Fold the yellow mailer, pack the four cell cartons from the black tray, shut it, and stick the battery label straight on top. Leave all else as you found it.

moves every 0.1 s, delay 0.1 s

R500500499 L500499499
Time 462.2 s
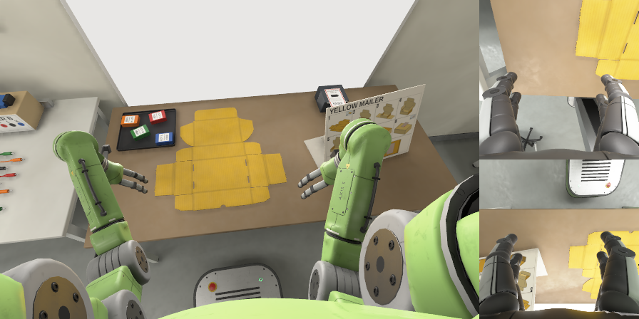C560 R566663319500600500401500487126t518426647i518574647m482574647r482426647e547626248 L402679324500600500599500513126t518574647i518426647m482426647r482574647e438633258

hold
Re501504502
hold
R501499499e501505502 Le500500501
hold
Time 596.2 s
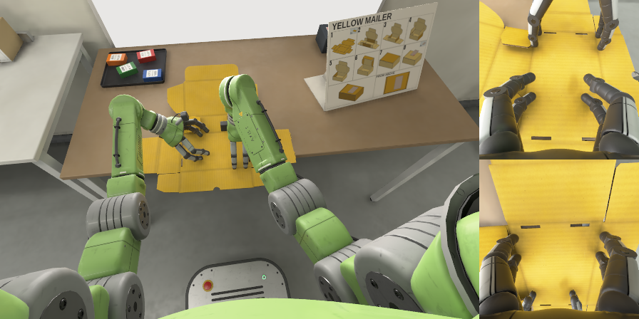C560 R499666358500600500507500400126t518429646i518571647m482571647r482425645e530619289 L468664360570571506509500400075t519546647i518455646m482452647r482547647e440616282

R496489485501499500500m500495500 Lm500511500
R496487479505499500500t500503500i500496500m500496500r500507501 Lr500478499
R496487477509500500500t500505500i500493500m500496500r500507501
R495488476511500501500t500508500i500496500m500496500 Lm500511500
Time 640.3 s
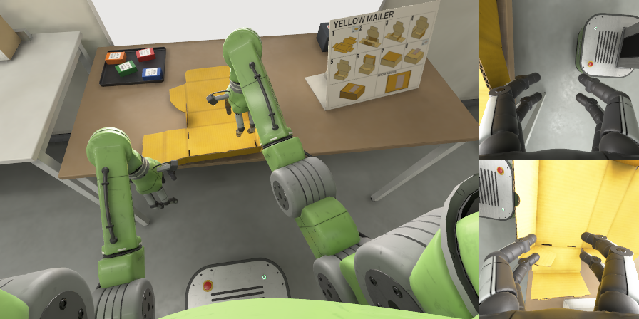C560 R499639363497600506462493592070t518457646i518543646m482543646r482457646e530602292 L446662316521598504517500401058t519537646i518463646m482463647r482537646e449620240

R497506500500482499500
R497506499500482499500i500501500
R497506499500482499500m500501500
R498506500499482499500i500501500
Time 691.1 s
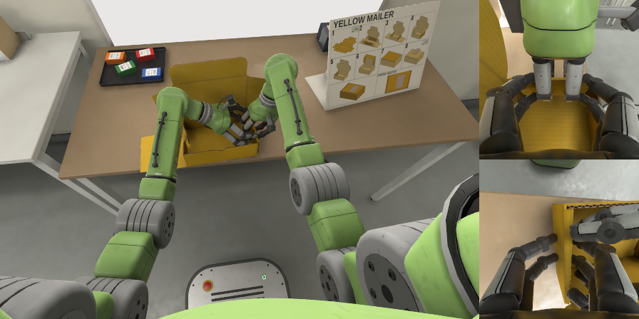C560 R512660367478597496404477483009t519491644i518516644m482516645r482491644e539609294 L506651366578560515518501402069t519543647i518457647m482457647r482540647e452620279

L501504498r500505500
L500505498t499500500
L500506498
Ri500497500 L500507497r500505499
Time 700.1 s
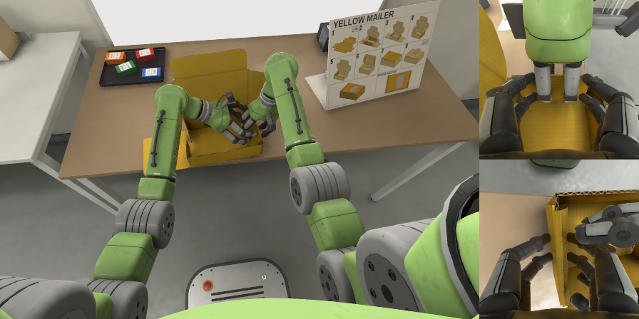C560 R512659367478597496404478483021t519481646i518518646m482519646r482482646e539608294 L506648365578560516518502402070t519543647i518457647m482457646r482543647e452619279

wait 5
R500498498
hold
hold
hold
Rt500508497i500487495m500486495r500513496
Ri500486495
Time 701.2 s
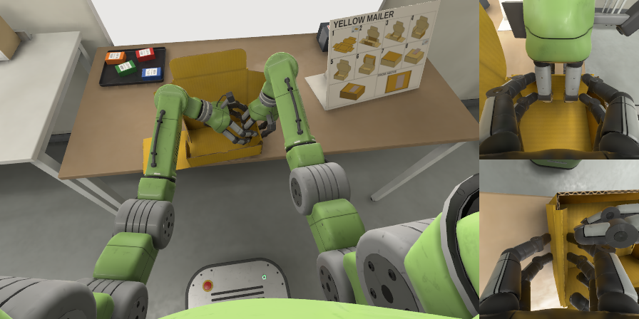C560 R512659367478597496404478483021t519482646i518518646m482519646r482483646e539608294 L506648365578560516518502402070t519543647i518457647m482457646r482543647e452619279

hold
Rt500508497r500513495
hold
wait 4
Rt500516493i500475488m500474488r500524489
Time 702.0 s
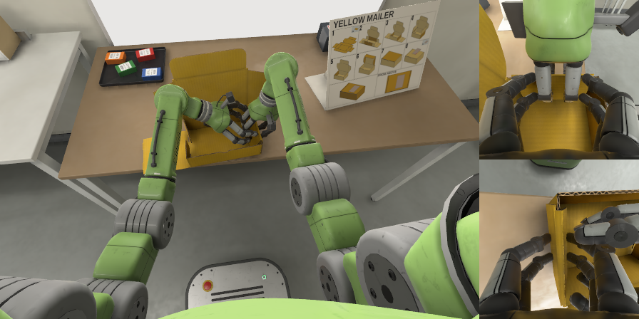C560 R512659367478597496404478483020t519482645i518518646m482518646r482483646e539608294 L506648365578560516518502402070t519543647i518457647m482457646r482543647e452619279

Rt500527486i500462476m500461476r500538477
Rt500529484i500459473m500458472r500541474
hold
hold
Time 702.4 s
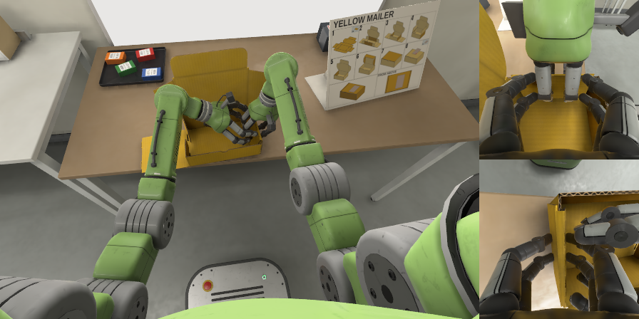C560 R512659367478597496404478483015t519485644i518516645m482516645r482486645e539608294 L506648365578560516518502402070t519543647i518457647m482457646r482543647e452619279

Rt500526486r500538476
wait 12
R499500499 L502501500
R499502499 L504503501
R500503499 L505504502
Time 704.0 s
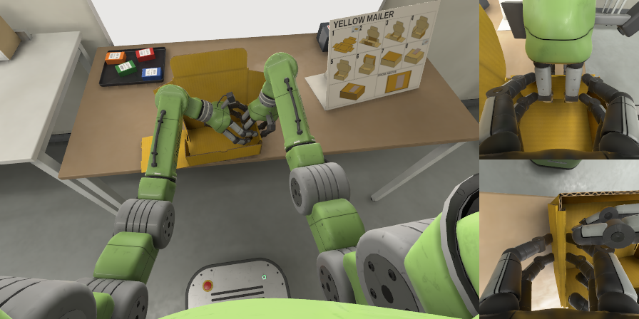C560 R512659367478598496404478483014t519485644i518516645m482516645r482486645e539608294 L506649366578560516518502402070t519543647i518457647m482457646r482543647e452619279

R500503499 L504503501
hold
L501500499
L500500499
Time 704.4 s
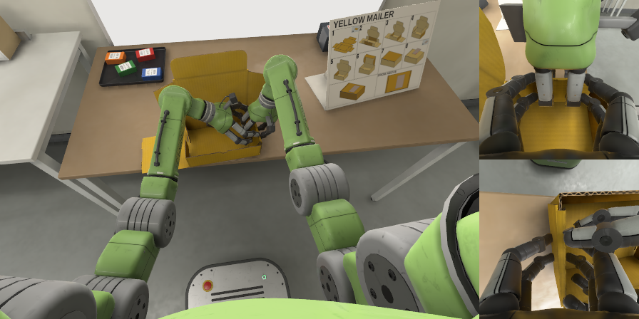C560 R512660366478597496404478483014t519485644i518515645m482516645r482486644e539609293 L508650366578560516518502402070t519543647i518457647m482457646r482543647e453619280

R500499499500500501500
hold
hold
Rt500525486i500460473m500459471 L501502499
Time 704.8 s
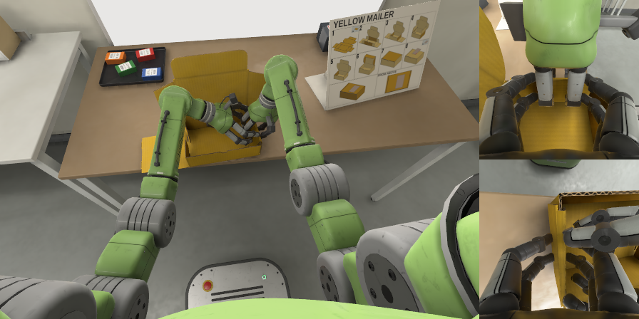C560 R512660367478597496404477483014t519485644i518515645m482516645r482486644e539609293 L508650366578560516518502402070t519543647i518457647m482457646r482543647e453619280

L501504499
L500505499
L499505499
L499506498
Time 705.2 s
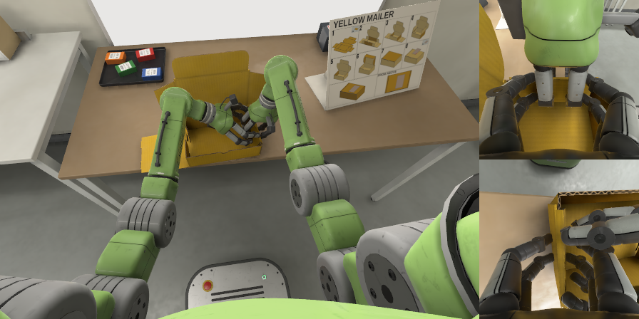C560 R512661366478597496404477483014t519485644i518515645m482516645r482486644e539609293 L508651366578560516518502402070t519544646i518458647m482457646r482543647e453620280

L500507498i500499500
R501498500 L500509498t499498500
R502498500 L500510498
R503498500
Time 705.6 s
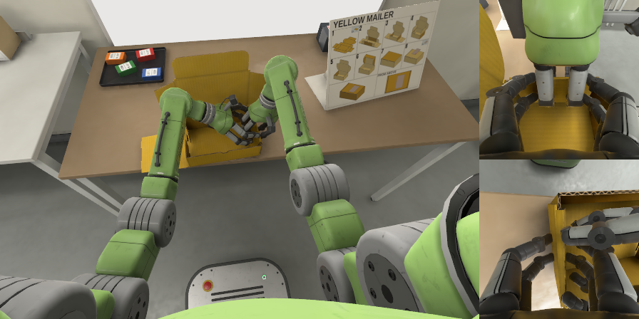C560 R512661367477597496404477483014t519485644i518515645m482516645r482486644e540609294 L508652367579559516518502402070t519544646i518458647m482457646r482543647e453620280

R504498500 L499510498t498498501
R505498500 Lt498497501
R506498500
R507498501r500537477 Lt497497500i500498499
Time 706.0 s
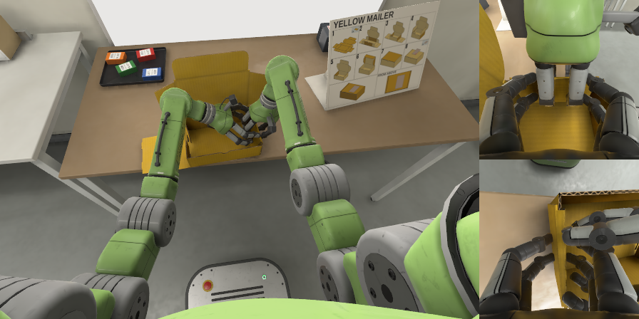C560 R513661367477597496404477483014t519485644i518515645m482516645r482487644e540609294 L508652367579559516518502402070t520544647i518458647m482457646r482543647e453620281

Lt497496500
R506498501
Li500498500
Lt497496500
hold
Lt496496499
R503498500
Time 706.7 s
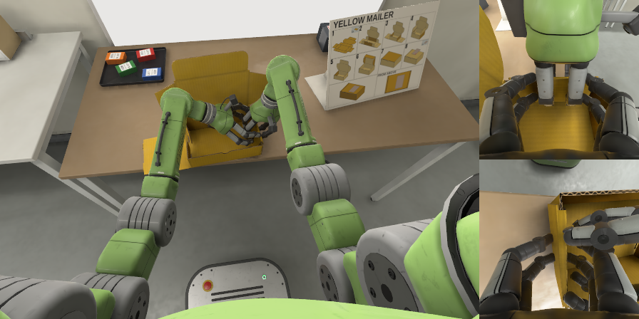C560 R513661367477597496404477483014t519486644i518515645m482516645r482487644e540609294 L509652367580559515518501402070t519543647i518457646m482457646r482543647e453620281

R501498499t500519491i500468481m500466480r500528485 L496510498i500498501
R500497499t500507497i500488495m500487495r500511496 L496511497t496496500
R499497499t500499500i500501500m500501500r500501500 L496513497
Ri500501500m500501500r500499500 L496515497
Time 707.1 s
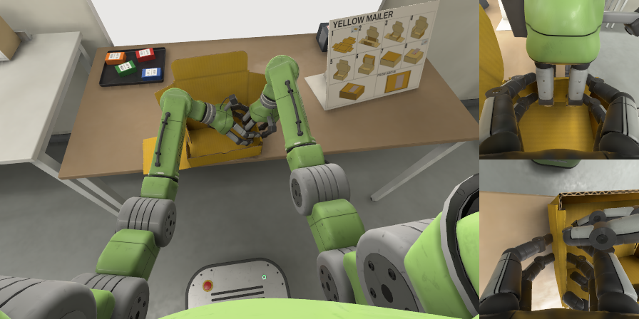C560 R513660367477597496404477483016t519485644i518517645m482518645r482486645e539609294 L508652367580559516519501402071t519544646i518457647m482457646r482543647e452620280

Rt500499500i500501500m500501500 L496517497t496495500
Rt500499499i500500499m500500499r500499499 L497519497
Rt500499499i500501499m500500499 L497519497
Rm500500499 L497519497i500499500
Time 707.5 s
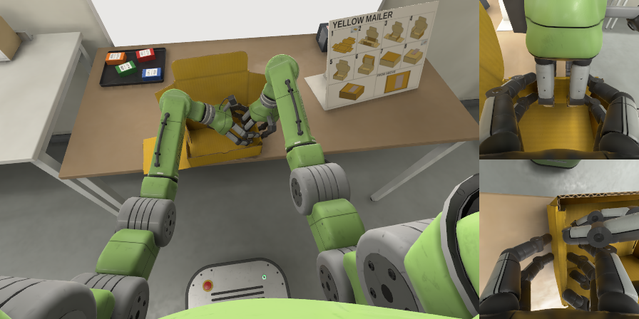C560 R513660368477597496404477483021t519482644i518519645m482520645r482483645e540609295 L508652368580558516519501402071t519544646i518457647m482457646r482543647e452620281

hold
hold
Ri500499500 Lt496495501
L497519497
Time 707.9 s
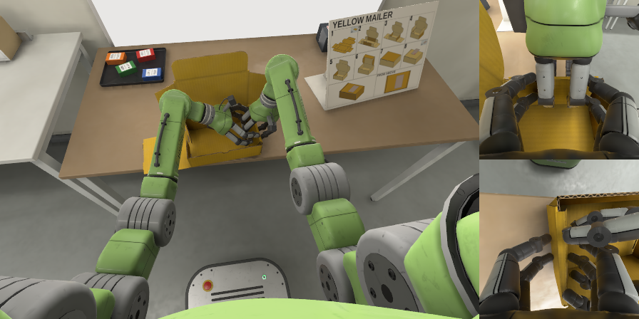C560 R512660368477597496404477483023t519482644i518520645m482521645r482483645e539609295 L508652368580557516518501402071t519544646i518457647m482457646r482543647e452620282

R500501501 Lt496494501
R499502502
Rm500499500
hold
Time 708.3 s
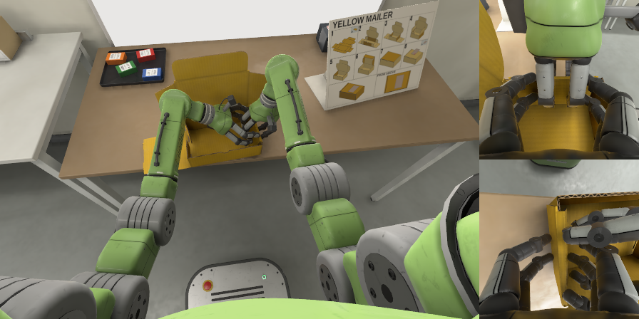C560 R512660368477597496404477483022t519482644i518520645m482521645r482483645e539609296 L508652368581557515518501402071t519543647i518457647m482457646r482543647e452620282

R500501501 Lt495494500
Rm500498500
L497517497
Ri500499500r500501500 L497514498
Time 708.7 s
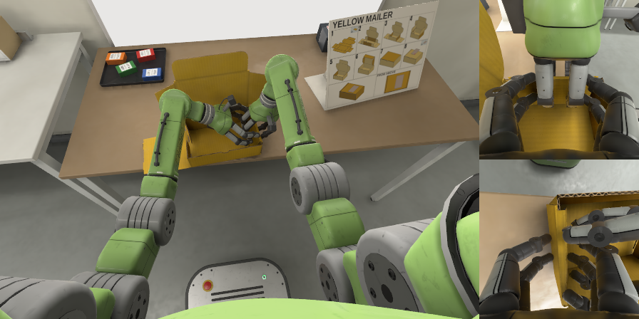C560 R512660368477597496404477483022t519482644i518520645m482521645r482483645e539609296 L508652368581557515518501402071t519543647i518456647m482457646r482543647e452620282

L497511498i500501500
L497507498t496494499
Rt500501500 L496504498
L496501498
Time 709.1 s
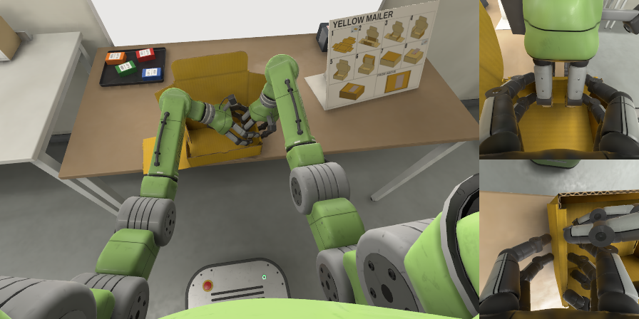C560 R512660368477597496404477483022t519482644i518520645m482520645r482483645e539609295 L508652367580559515519500402069t517542647i518457647m482457646r482543647e452620281

Ri500499500 L495495496t501500500
L492488494t503504500
L483483493500499498500t503504500i500502500m500501500r500499500
L469483492501499492500i500501500
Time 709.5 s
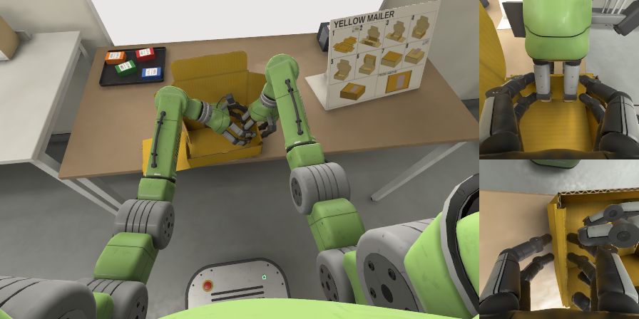C560 R513660367477597496404477483021t519482644i518519645m482520645r482484645e540609294 L504648365579559516519501402068t517541646i518457647m482457646r482543647e451619278

L459487492501500488500t501500500i500502500m500502500r500498500
Rt500501500 L455489493501500487500
L458491494501500486500t500496500i500504500m500505500r500495500
Ri500499500 L464496495502500486500t500491500i500513499m500513499r500487499
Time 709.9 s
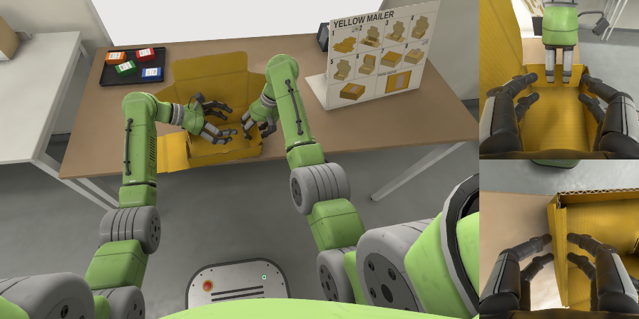C560 R513660367477597496404477483021t519482644i518519645m482520645r482483645e540609294 L488643362587546518520500402066t518541646i518459647m482458646r482541647e445620275

Rm500498499 L469499495503500485500t500498500i500502500m500502500r500498500
L471501495503501485500t500499500i500502500m500501500r500498500
Re500501501 L471501496503501485500t500489498i500514497m500514497r500485497e485496506
L471501496503500485500t500498500i500502500m500502500r500498500
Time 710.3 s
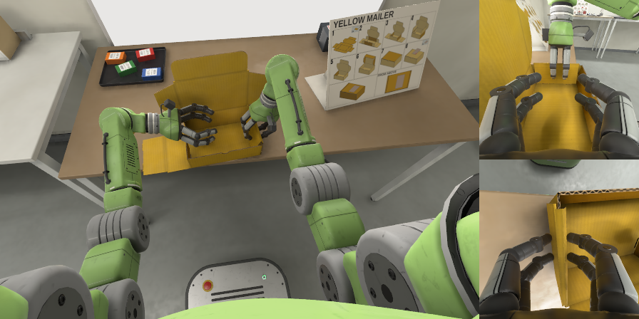C560 R513660367477597496404477483021t519482644i518519645m482520645r482483645e540609294 L475642361595526519519500402055t518536646i518465646m482464646r482535646e439621274

L471502495503500486500t500496501i500504501m500504501r500496501
Rt500502500 L471502494503500486500t500498500i500504500m500503500r500496500
Rm500499500 L477501496502500489500t500485497i500521494m500521495r500479494
L489501498501500494500t500498500i500501500m500501500r500499500
